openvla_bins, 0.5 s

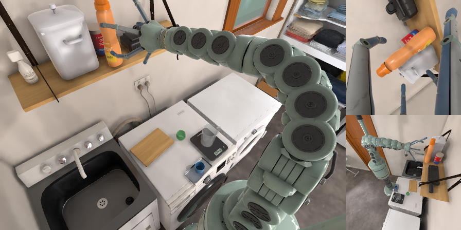R -182 -299 711, -78 -33 54, -61 60 -52, 150, tips 0 -83 192, 138 -45 166, 47 65 192, -47 65 192, -138 -45 165. Camera 2060, 3 -63 -77

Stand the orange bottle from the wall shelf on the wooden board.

121 124 131 128 128 128 161 128 139 128 128 128 128 120 119 128 136 118 128 128 128 128
